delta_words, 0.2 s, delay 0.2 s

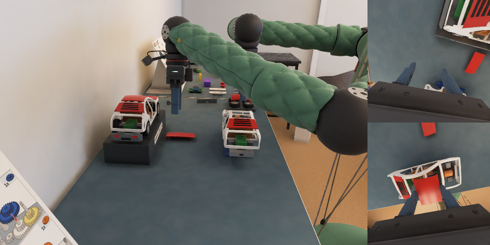R 195 298 980, 0 100 0, 11 0 99, 56. L -19 299 850, -1 99 -16, 8 16 98, 64. Camera 1336, 0 38 93, 100 -1 0

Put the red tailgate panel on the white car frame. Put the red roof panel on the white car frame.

R left 6 down 13 near 33 tipaway 0 close 6 L right 0 tipaway 0
